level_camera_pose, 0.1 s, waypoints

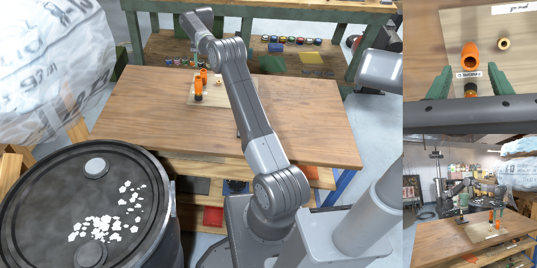R 10 753 1130, 0 100 0, 99 0 -13, 54. Base. Camera 1725, 0 74 67, 100 0 0
R502688533500600500599500487054 B500500500

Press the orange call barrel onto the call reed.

R503696533500600500599500487054 B500500499
